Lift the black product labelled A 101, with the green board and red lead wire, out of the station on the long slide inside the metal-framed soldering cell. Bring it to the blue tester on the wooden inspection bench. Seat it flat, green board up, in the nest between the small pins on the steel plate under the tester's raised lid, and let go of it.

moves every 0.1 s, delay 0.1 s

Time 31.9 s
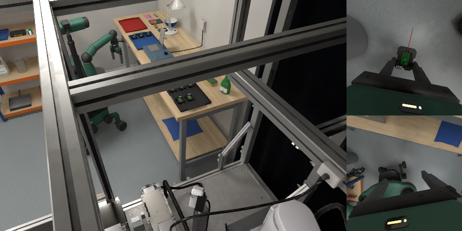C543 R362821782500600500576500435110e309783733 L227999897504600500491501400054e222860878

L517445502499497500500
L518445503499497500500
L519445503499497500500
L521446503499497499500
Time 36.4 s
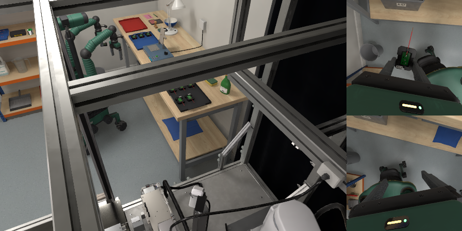C543 R362808782500600500576500435110e310771734 L305824875504600501524500403054e250774819

R499476499e501479501 L499476499e500479501
R499479499e500479500 L500478499e500479500
R499479499e500479500 L500478499e500479500
R500478499e500479500 L499477499e500479500
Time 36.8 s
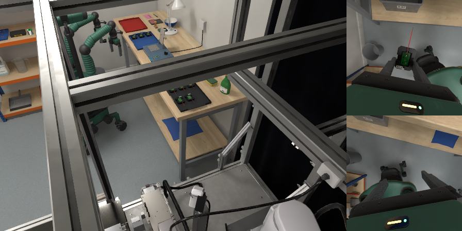C543 R362799782500600500576500435110e310762734 L305815875504600501524500403054e250765820

R499478499e500479500 L499478499e500479500
R499477499e501479501 L499477499e500479500
R499478499e500479500 L500478500e500479500
R500477499e501478501 L500476500e501479501
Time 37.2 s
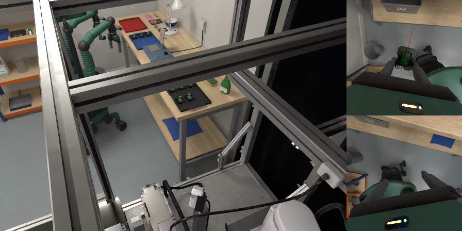C543 R362790782500600500576500435110e310754734 L305806875504600501524500403054e250756819

R500477499e500478500 L500477499e500479500
R499478499e500478500 L499478499e500478500
R499478499e500478500 L499477499e500478500
R499476500e501478501 L499476499e500478500
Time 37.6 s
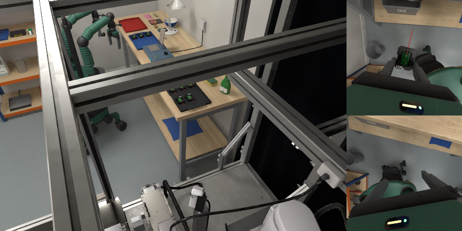C543 R362781782500600500576500435110e310744734 L305797875504600501524500403054e250747820

R500477500e501478501 L499477499e500478500
R500478499e500478500 L499477499e500478500
R499477499e500478500 L500476499e500478501
R499476499e500478500 L500476499e500478501
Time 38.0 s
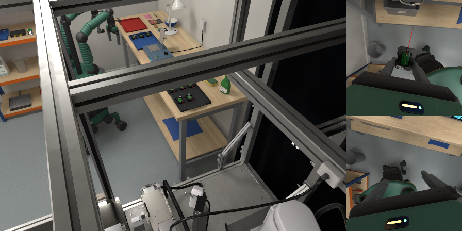C543 R362772782500600500576500435110e310735734 L305788875504600501524500403054e250738819

R499477499e500478500 L499478500e500478500
R499477499e500478500 L499477500e500478500
R499477499e500478500 L499476499e500478500
R499477499e500478500 L499477499e500478500
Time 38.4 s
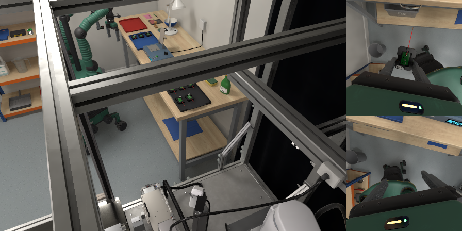C543 R362762782500600500576500435110e310726734 L305779875504600501524500403054e250728819

R500477499e501478500 L499476499e500478500
R500477499e501478500 L500476499e500478501
R499478499e500478500 L500477499e500478500
R499481499e499478500 L499481499e500478499
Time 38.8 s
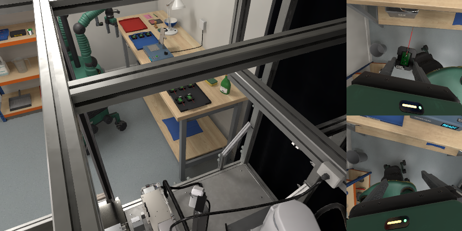C543 R362753782500600500576500435110e310717734 L305769875504600501524500403054e250719820

R499484499e498480499 L499484499e500480499
R499488499e499486499 L499488499e500486500
Re500494500 L500493499e500494500
hold
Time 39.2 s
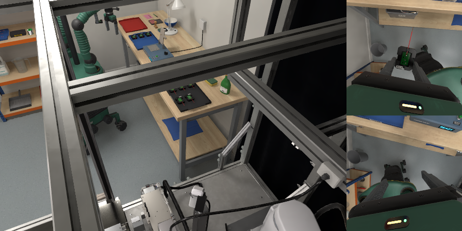C543 R362749782500600500576500435110e309711733 L305765875504600501524500403054e250713819

hold
hold
hold
B502496496
B504487489
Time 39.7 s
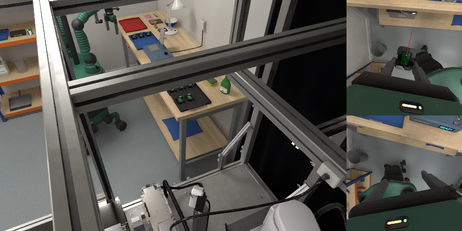C543 R362749781500600500575500434110e310711733 L306765875504600501524500403054e251713819

B507477481
R506500495 B509469474
B512461467
B514453461
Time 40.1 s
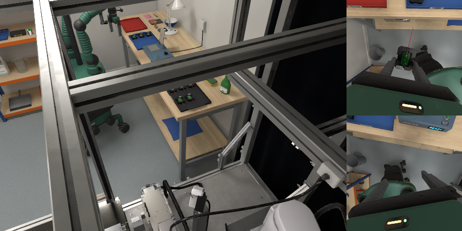C543 R377749769500600500570500429110e320711724 L327765866504600500516499401054e268713814

B515447456
B516442452
B517439448
B518436446
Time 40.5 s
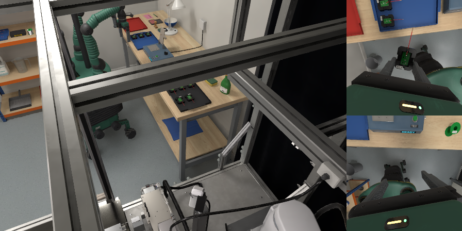C543 R400749740500600500559500419110e338711705 L366765844504600500502500400054e299713802

L499498499 B518435445
B518435445
B518437447
B517440450
